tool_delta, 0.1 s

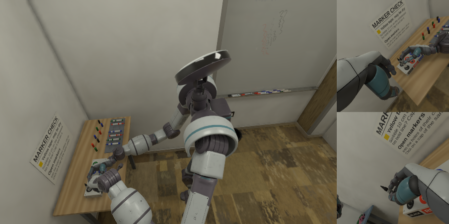R -543 1133 550, 1 1 -100, -100 1 -1, 10, tips 21 47 153, 34 78 155, 9 78 155. L -417 1012 439, 0 100 0, 96 0 -28, 40, tips 21 -28 153, 34 -88 154, 9 -88 154. Base. Camera 2056, -3 69 72, 100 5 0

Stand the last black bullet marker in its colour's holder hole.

R496500500500500500490t501508498i499496499m500497499 L500500500500500500501t500500500i500501500m500501500 B500500500
